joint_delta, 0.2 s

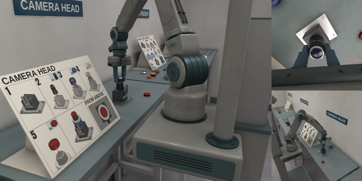R joints 40 23 9 116 -6 41 2, 430 -239 117, 0 -1 -100, -49 -87 0, 35. Torso joints 555. Base. Camera -62 771 409, 35 -89 -30, -93 -37 1

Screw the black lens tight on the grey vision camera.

R441499426499551500758465
